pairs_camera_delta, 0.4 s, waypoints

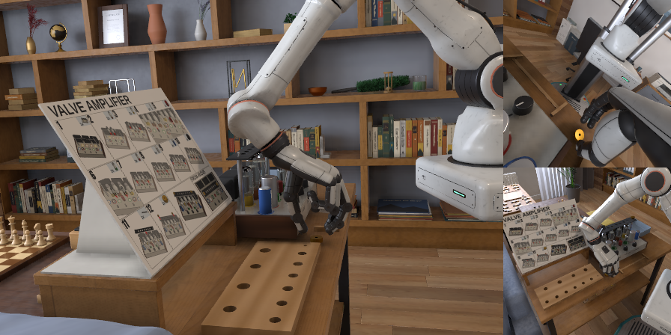R 144 127 1106, 7 98 20, 100 -7 -2, 37, tips 21 37 176, 34 96 178, 9 95 178, -14 57 94, -30 55 85. Base. Camera 1178, -6 -98 -20

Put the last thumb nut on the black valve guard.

position x=+2 y=+23 z=+5 rotation rx=-0.1 ry=-0.1 rz=+0.1 grip=+1 thumb thumb_x=+0 thumb_y=+0 thumb_z=+0 middle middle_x=+0 middle_y=+0 middle_z=+0 little little_x=+0 little_y=+0 little_z=+0 | base forward=+0 left=+0 turn_left=+0.0
